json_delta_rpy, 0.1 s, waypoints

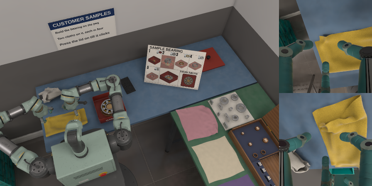R 469 14 94, 17 5 -98, -65 75 -8, 69, tips 0 -42 147, 37 21 146, -37 21 147. L 491 206 88, 20 0 -98, 25 -97 5, 59, tips 0 37 147, 33 -19 147, -33 -18 147. Base. Camera -441 -119 1560, 50 -19 -84, -35 -94 1

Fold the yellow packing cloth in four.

{"right": {"position": {"x": -3.9, "y": 4.1, "z": -5.4}, "rotation": {"roll": 2.4, "pitch": 4.8, "yaw": 0.4}, "grip": 0.52, "thumb": {"thumb_x": 0.0, "thumb_y": -3.7, "thumb_z": 0.0}, "index": {"index_x": 3.5, "index_y": 2.2, "index_z": 0.0}, "middle": {"middle_x": -3.5, "middle_y": 1.7, "middle_z": 0.0}}, "left": {"position": {"x": -2.5, "y": 0.9, "z": -10.5}, "rotation": {"roll": 0.0, "pitch": 3.3, "yaw": 0.0}, "grip": 0.41, "thumb": {"thumb_x": 0.0, "thumb_y": 0.1, "thumb_z": 0.0}, "index": {"index_x": 0.1, "index_y": -0.1, "index_z": -0.1}, "middle": {"middle_x": -0.1, "middle_y": 0.0, "middle_z": -0.1}}, "base": {"forward": 0.0, "left": 0.4, "turn_left": 0.1}}
